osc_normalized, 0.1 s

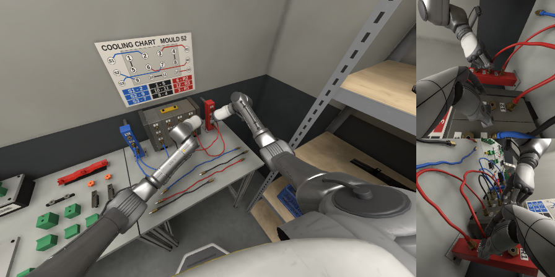R 794 -297 131, 63 10 -77, -15 99 0, 0, tips 18 40 121, 20 61 123, 7 48 68, -11 45 61. L 764 -145 159, 74 5 -67, -29 92 -25, 11, tips 17 -31 122, 18 -71 123, 7 -47 80, -11 -44 71. Base. Camera 132 -29 713, 65 -22 -73, -32 -95 0

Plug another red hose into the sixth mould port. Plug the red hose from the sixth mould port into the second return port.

[0.005, 0.006, -0.001, 0.000, 0.000, 0.000, 1.00, 0.000, -0.006, -0.003, 0.000, 0.000, 0.000, 0.000, 0.000, 0.000, 0.000, 0.000, 0.000, 0.000, 0.000, 0.000, 0.000, 0.000, 0.000, 0.79, 0.000, 0.000, 0.000, 0.000, 0.000, 0.000, 0.000, 0.000, 0.000, 0.000, 0.000, 0.000, 0.000, 0.000, 0.000]
